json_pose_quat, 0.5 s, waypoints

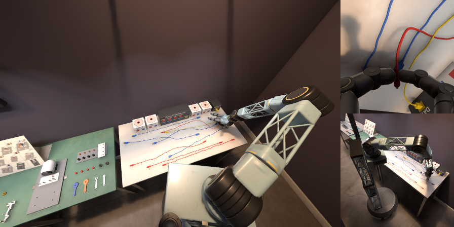R 713 -231 957, 27 21 -94, 47 82 32, 3, tips 0 -15 156, 30 122 159, 0 11 159, -30 124 157. Base. Head 6 53. Camera 14 210 1992, 60 6 -80, 10 -100 0
{"arm": {"position": [0.713, -0.231, 0.957], "rotation": [0.104, 0.265, 0.948, 0.139], "gripper": 0.003, "thumb": [0.000, -0.015, 0.156], "index": [0.030, 0.122, 0.159], "middle": [0.000, 0.011, 0.159], "ring": [-0.030, 0.124, 0.157]}, "base": [0.000, 0.000, 0.000], "head": [0.098, 0.921]}

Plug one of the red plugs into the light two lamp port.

{"arm": {"position": [0.725, -0.185, 0.953], "rotation": [0.050, 0.014, 0.971, 0.234], "gripper": 0.000, "thumb": [0.000, 0.000, 0.147], "index": [0.030, 0.126, 0.155], "middle": [0.000, -0.015, 0.141], "ring": [-0.030, 0.126, 0.156]}}
